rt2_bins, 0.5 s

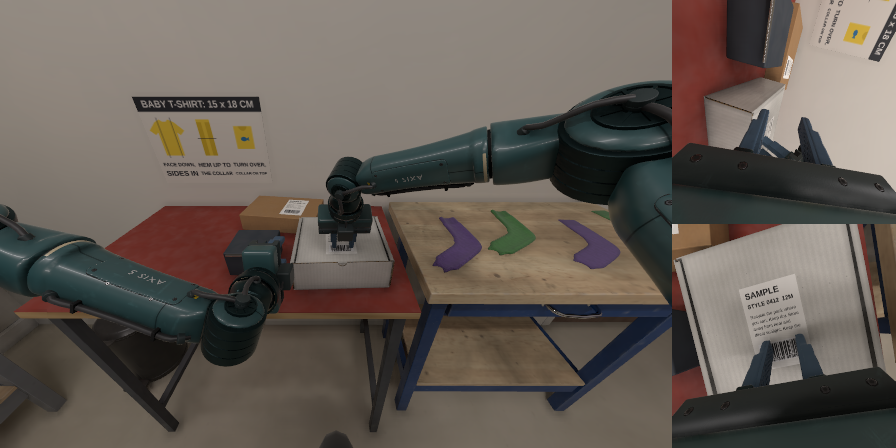R 569 -17 98, 39 1 -92, 2 -100 0, 31. L 480 116 138, 97 -1 -24, 24 0 97, 40. Base. Head 0 32. Camera 118 0 428, 85 0 -52, 0 -100 0

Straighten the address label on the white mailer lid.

0 122 119 165 128 128 128 130 128 128 128 128 128 128 162 128 128 128 128 128
